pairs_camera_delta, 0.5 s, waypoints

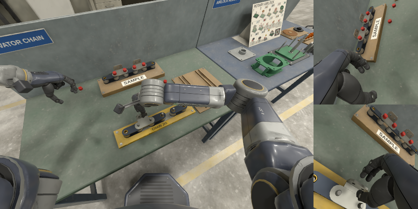R -72 35 576, 4 65 75, -48 -65 59, 26, tips 15 26 125, 24 67 125, 6 68 125, -10 41 66, -21 39 59. L -368 -38 509, 0 58 81, -43 73 -53, 49, tips 15 -15 124, 24 -79 126, 6 -79 126, -10 -40 66, -21 -39 60. Base. Head 0 54. Camera 1435, 0 -58 -81

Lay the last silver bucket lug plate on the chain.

R: position x=+171 y=-71 z=+31 rotation rx=+2.8 ry=-0.4 rz=+1.2 grip=+1 thumb thumb_x=+0 thumb_y=+0 thumb_z=+0 index index_x=+0 index_y=+0 index_z=+0 middle middle_x=+0 middle_y=+0 middle_z=+0 ring ring_x=+0 ring_y=+0 ring_z=+0 little little_x=+0 little_y=+0 little_z=+0 | L: position x=+0 y=+0 z=+0 rotation rx=+0.0 ry=-0.1 rz=+0.0 grip=+1 thumb thumb_x=+0 thumb_y=+0 thumb_z=+0 index index_x=+0 index_y=+0 index_z=+0 middle middle_x=+0 middle_y=+0 middle_z=+0 ring ring_x=+0 ring_y=+0 ring_z=+0 little little_x=+0 little_y=-1 little_z=+0 | base forward=+0 left=+0 turn_left=+0.0
